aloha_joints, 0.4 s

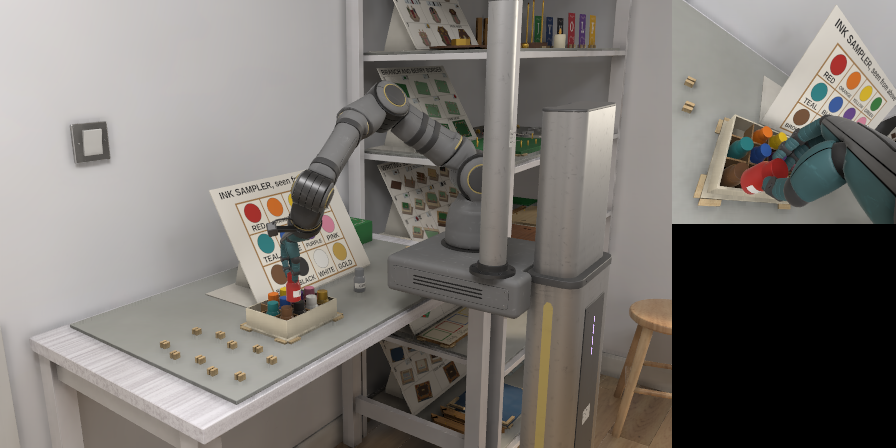R joints -40 49 51 91 -68 88 141, 257 398 144, -1 0 -100, 86 -50 -1, 17, tips 13 24 104, 18 54 105, 3 54 105. Torso joints 583. Base. Camera -578 1282 559, 61 -75 -25, -78 -63 -2
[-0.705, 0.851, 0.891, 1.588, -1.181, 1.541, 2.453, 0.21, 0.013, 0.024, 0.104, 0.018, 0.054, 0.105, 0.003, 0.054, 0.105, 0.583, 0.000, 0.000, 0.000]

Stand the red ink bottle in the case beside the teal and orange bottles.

[-0.634, 0.958, 0.825, 1.394, -1.282, 1.484, 2.257, 0.02, 0.014, 0.035, 0.101, 0.017, 0.047, 0.103, 0.003, 0.051, 0.104, 0.583, 0.000, 0.000, 0.000]
